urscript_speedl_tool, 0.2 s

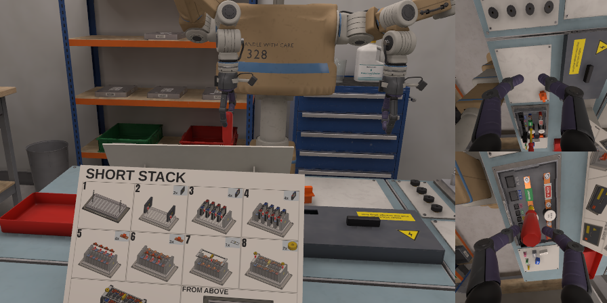R 2 315 1235, 0 100 0, -29 0 -96, 37, tips 0 -27 146, 0 27 146. L 460 312 1153, 0 100 0, -13 0 -99, 24, tips 0 20 146, 0 -20 146. Base. Camera 537, 0 32 95, 100 -1 0

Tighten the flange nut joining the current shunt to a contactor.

speedl(in_tool([0.001, 0.000, 0.002, 0.00, 0.00, -0.11]), a=5) # right
rq_move(179) # right
set_thumb([0.000, 0.000, 0.000]) # right
set_index([0.000, 0.000, 0.000]) # right
speedl(in_tool([0.000, 0.000, 0.000, 0.00, 0.00, 0.00]), a=5) # left
rq_move(206) # left
set_thumb([0.000, 0.000, 0.000]) # left
set_index([0.000, 0.000, 0.000]) # left
set_base([0.000, 0.000, 0.00])
